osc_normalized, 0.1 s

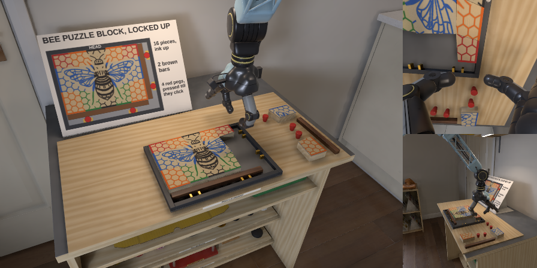R 743 -219 67, 2 0 -100, 96 -29 2, 50, tips 0 -38 159, 30 125 157, 0 35 161, -30 124 157. Camera 263 371 591, 58 -54 -62, -68 -74 1

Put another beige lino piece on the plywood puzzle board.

[0.011, 0.057, -0.054, 0.000, 0.000, 0.000, 0.34, 0.000, 0.000, 0.000, 0.000, 0.000, 0.000, 0.000, 0.000, 0.000, 0.000, 0.000, 0.000]
